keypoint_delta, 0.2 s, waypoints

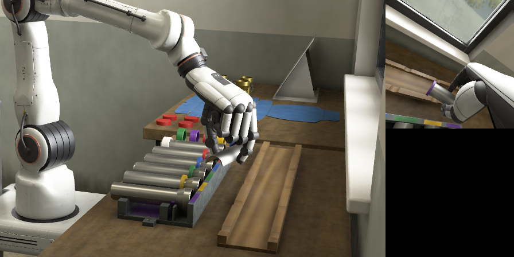R 96 368 1347, 4 100 -1, 88 -4 -48, 21, tips 22 37 176, 22 95 177, 9 64 89, -15 60 80, -31 59 73. Camera 495, 1 23 97, 100 -5 0

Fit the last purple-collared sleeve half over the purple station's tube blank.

R490499494512500494481502502t501513497i501488497m500500500r500500500l501500500
